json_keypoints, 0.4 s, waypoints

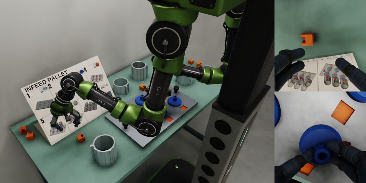R 237 12 56, 3 -3 -100, 56 -82 4, 18, tips 0 -18 145, 12 18 146, -12 17 146. L 436 440 118, 1 -5 -100, 32 95 -5, 49, tips 0 33 145, 12 -33 146, -12 -33 146. Base. Camera -265 731 864, 53 -57 -62, -73 -68 0
{"right": {"points": [233.7, 16.0, 176.0, 226.4, 27.4, 55.3, 247.7, -3.8, 57.0], "thumb": [0.0, -17.5, 144.6], "index": [11.5, 17.9, 145.8], "middle": [-11.5, 16.8, 145.7]}, "left": {"points": [434.0, 446.6, 237.7, 446.6, 472.8, 116.3, 424.5, 407.7, 119.4], "thumb": [0.0, 33.3, 145.0], "index": [11.5, -32.5, 146.1], "middle": [-11.5, -32.7, 146.2]}, "base": [0.0, 0.0, 0.000]}

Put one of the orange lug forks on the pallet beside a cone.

{"right": {"points": [240.2, 3.3, 214.3, 227.1, 29.6, 92.9, 259.7, -31.5, 96.0], "thumb": [0.0, -33.5, 145.7], "index": [11.5, 33.1, 146.8], "middle": [-11.5, 32.4, 146.7]}, "left": {"points": [430.5, 562.3, 219.9, 452.3, 570.5, 97.3, 420.0, 510.5, 106.9], "thumb": [0.0, 32.7, 145.3], "index": [11.5, -33.1, 146.0], "middle": [-11.5, -32.7, 146.1]}}
